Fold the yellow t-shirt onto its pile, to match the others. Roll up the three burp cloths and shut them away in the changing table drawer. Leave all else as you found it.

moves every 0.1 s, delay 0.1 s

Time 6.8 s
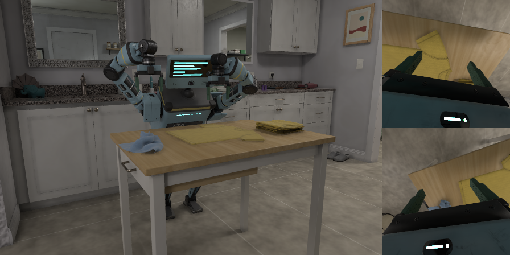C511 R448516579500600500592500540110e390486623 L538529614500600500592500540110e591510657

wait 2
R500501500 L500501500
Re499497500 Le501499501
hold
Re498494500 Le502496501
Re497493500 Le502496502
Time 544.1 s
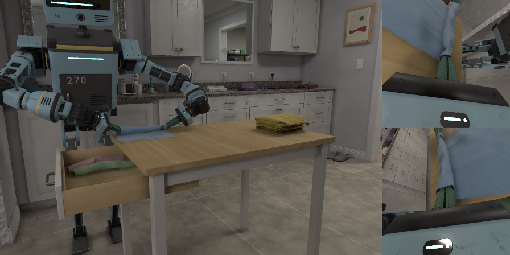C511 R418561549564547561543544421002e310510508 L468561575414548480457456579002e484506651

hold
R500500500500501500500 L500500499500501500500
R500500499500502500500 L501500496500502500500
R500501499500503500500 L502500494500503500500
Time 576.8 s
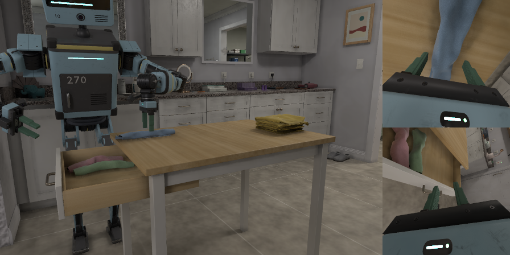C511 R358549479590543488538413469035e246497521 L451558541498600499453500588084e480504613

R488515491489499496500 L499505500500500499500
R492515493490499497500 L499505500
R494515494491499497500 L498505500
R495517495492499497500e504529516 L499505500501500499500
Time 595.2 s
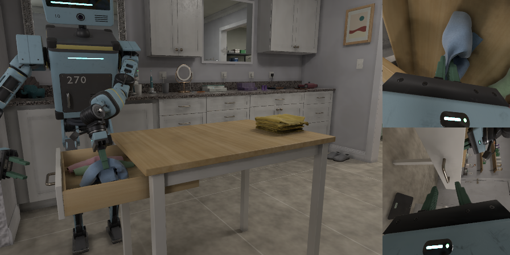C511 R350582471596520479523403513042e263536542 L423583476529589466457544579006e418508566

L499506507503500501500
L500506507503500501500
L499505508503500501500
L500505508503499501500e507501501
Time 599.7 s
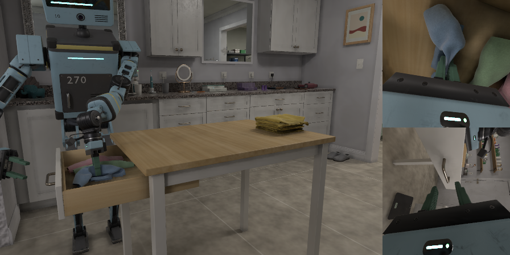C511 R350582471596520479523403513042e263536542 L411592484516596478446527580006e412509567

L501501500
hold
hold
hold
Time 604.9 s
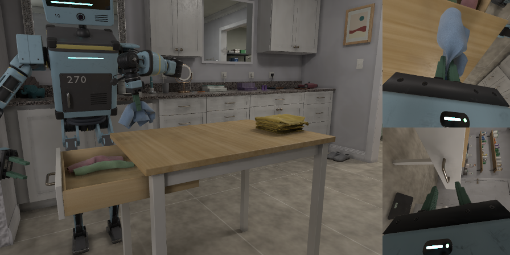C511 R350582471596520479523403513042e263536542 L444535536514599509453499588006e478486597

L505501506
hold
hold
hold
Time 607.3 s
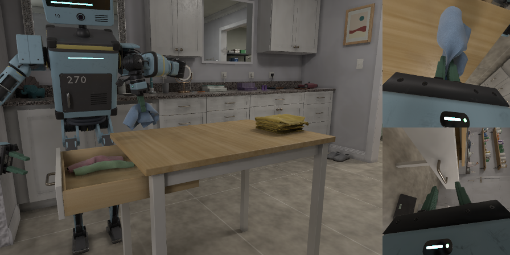C511 R351576471595524480526403505042e257531540 L447537538514599504453503588006e481487602

R501482503505501502500 L506505499495500502500
R501480502506501502497e485480489 L506505499495500502500
R501480503506501502500e485478488 L506506499496500501500
R502480503505501502500e487478488 L505506499496500501500
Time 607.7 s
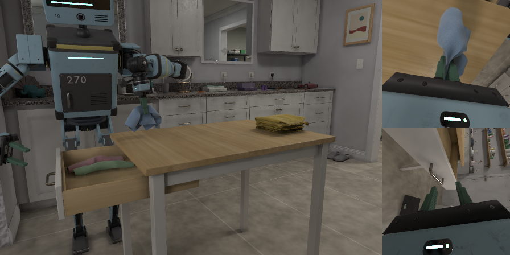C511 R351567472594529480529404497043e250523536 L450539537511599496453509588006e483488606

R502481503506500502500 L504506500496500501500
R502480503506500502500 L503506500497500501500
R503482503506501502500 L502506500499500502500
R503484504507501503505 L501507501
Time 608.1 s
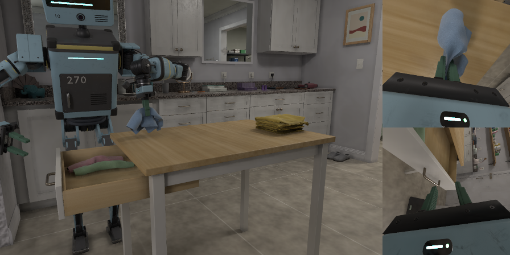C511 R352559474592533482532406489043e246513531 L451542537510599492453512587006e484490609

R504484505508501503500 L500507503501500502500
R506484506508501503500 L500507504
R509484508509501504500 L500507503501500501500
R511484509510501504500 L499508503501501502500
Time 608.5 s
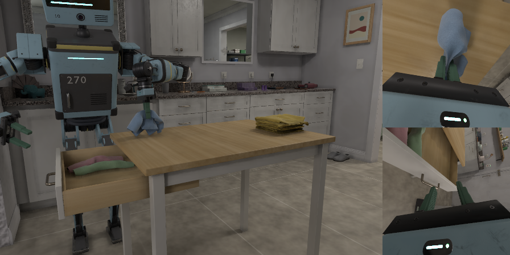C511 R355552476590540484536410477048e245503525 L452545538507599493453510588006e484491610

R513484511511502504500 L499509504501501502500
R516484513511502504500 L499508504501500501500
R518483513512502505500 L498507504501500501500
R519485514513502505500 L498508504502500502500
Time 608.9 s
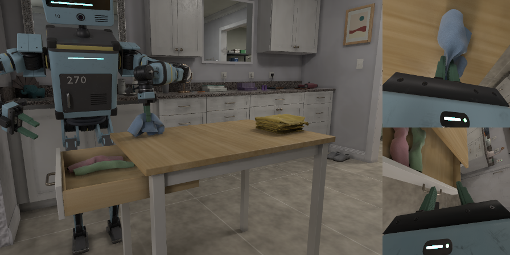C511 R361545481587548489541417462048e248493518 L451549540505600494453507588006e484493612

R520486515513502505500 L498508505502500502500
R519487515512502505504e514489487 L498507505502500502500
R519489515512502505500e514491487 L498506505502500501500
R519491516512502504500e515495488 L498506505503500501500e500499499
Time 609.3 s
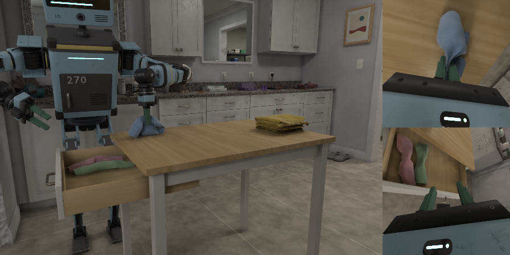C511 R369539488583556496546429447052e253488512 L450552542502600497453503588006e484495612

R518494515512502504500 L497507506503500501500
R517494514511502504500 L498505505503500502500
R516498514511501504500 L497507507503500502500
R516499514511501504500 L497506506503500501500
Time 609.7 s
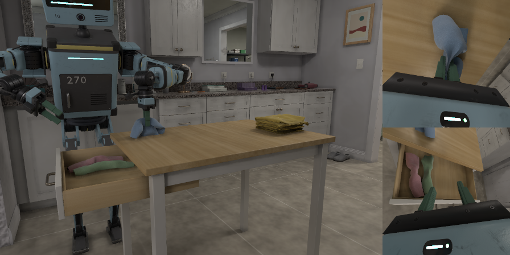C511 R377536494579561504548442434052e260488508 L449555544500600502453498588006e484495612

R515500514511502505500 L496506507503500501500
R515499514511502504505 L496506507503500502500
R516499515511502504500 L497505507503500502500
R517499515511502504500 L498505506503500501500
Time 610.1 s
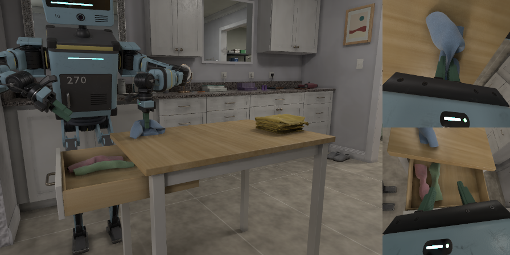C511 R383536501575565512550457424057e268488505 L447558547498600506453493588006e484496613

R517500515511501504500 L497505506503500501500
R516500515511501504500e519498493 L496505506502500502500
R515500515511502504500e519498494 L496505507502500502500
R514499515510502504500 L497504508503500501500
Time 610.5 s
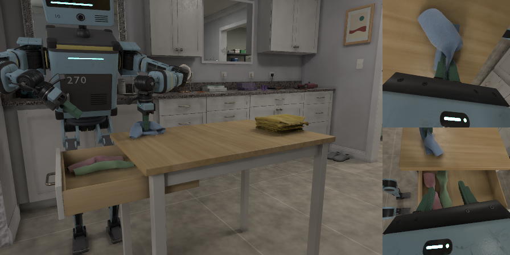C511 R391536507571567522550474417057e277488502 L446560550495599510453489588006e483497613

R513500514509502504500 L497504507503500501500
R513500512509501504504 L496505507503500502500
R512499510509501503500 L496504507503500502500
R510499510508501503500 L497503506
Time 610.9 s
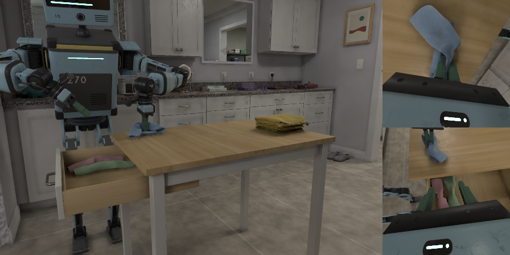C511 R397536514567567531549491413061e284489501 L444562554493599515454484587006e483498614

R508499509507501503500 L498503504502500501500
R506499506505501502500 L498503503
R504500503503501501500 L499501502
hold
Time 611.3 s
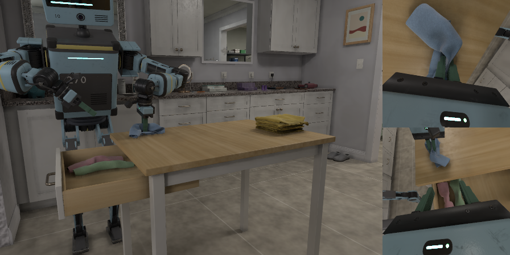C511 R400536517565567535548499412061e287490500 L443563555492598517454482587006e483499614

R500500500500500500503
hold
R500500500500500500496
hold
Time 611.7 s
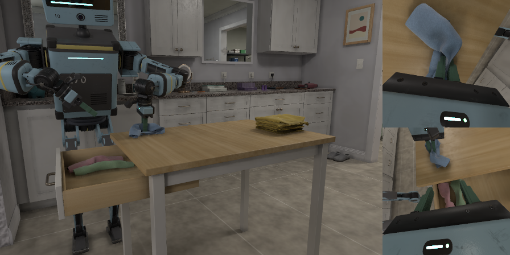C511 R400536517565567535548500412064e287490500 L443563555492598516454482587006e483499614

hold
hold
R501501501499498500500 L500500500500500500512
R503502502499496501500 L500500500500500500530
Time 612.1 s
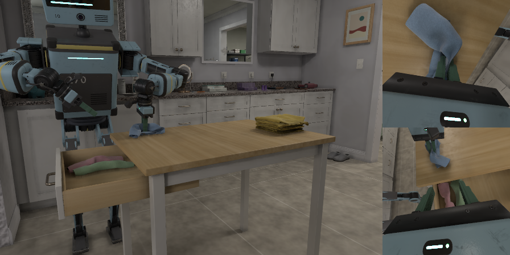C511 R400536517565567535548500412060e288490500 L444563555492598516454482587008e483499614

R505502502499495501500
R506502502499495501500 L500499500499500499509
R507503503499496501500 L500496500498500499500
R508503503499495501505 L500493500498499500500
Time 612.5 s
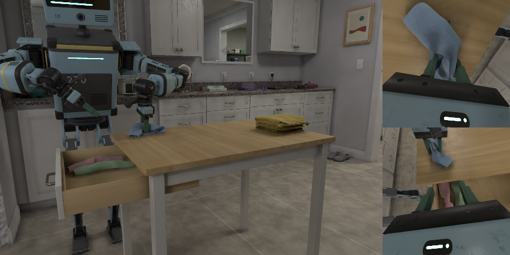C511 R402537518562569539554499416060e292491500 L443562555493599516454483587039e483499615

R508503503499495502500 L500489499498499501500
R508503503499495502500 L501486499498500501505
R508504503499494501497 L502484500497500500500
R509504504499494501500 L502483500497500500500
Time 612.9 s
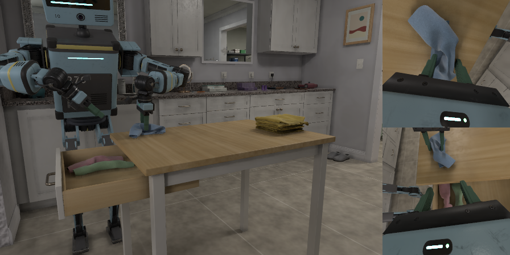C511 R406538519557570542561499420065e298492500 L444557555492599512453486587044e485496617

R509504503499495501500 L502485500497500501500
R509504503498495502500 L502487501496500501505
R509504504498494502500 L504490501496501502500
R509503504499494501500 L507492501497503504500
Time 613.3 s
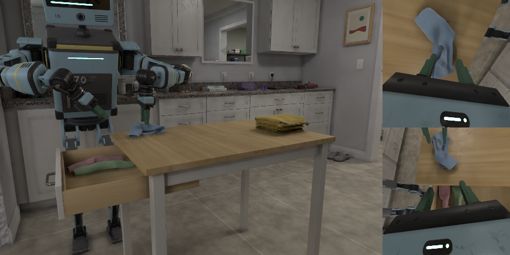C511 R409540521551573546567499426062e306492501 L445551555491599506453490588049e487494620

R509503503499495501500 L511494502497505506500
R509504503499495501505 L515493503496505506504
R508503503499495501500e515497501 L518494504495505507500e507491521
R508503503499495502500 L520494504495506508503
